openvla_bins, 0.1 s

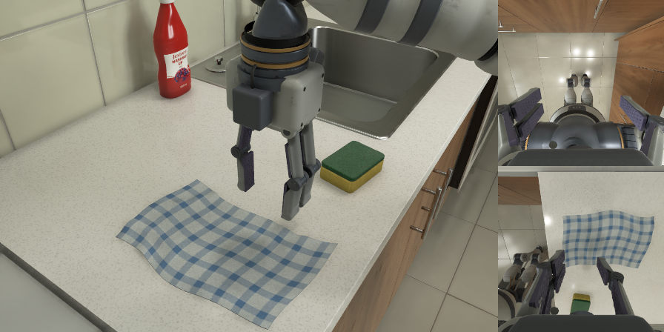R 24 22 498, 0 81 59, -82 -34 47, 55. L 493 98 274, -1 81 59, -82 -35 46, 120. Camera 456, 0 -81 -59

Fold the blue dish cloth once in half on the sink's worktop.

120 134 139 128 128 128 118 128 128 128 128 128 128 255
